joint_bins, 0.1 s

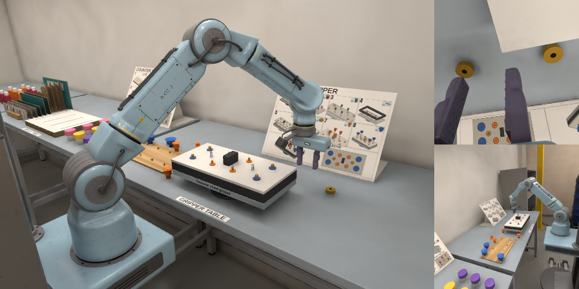R joints 16 43 -13 85 -5 62 -50, 592 -234 953, 0 0 -100, -1 100 0, 39. Torso joints 530. Base. Camera -243 -644 1370, 69 62 -37, 66 -75 -4

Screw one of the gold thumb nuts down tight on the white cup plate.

133 139 129 114 128 131 124 137 128 128 128 128
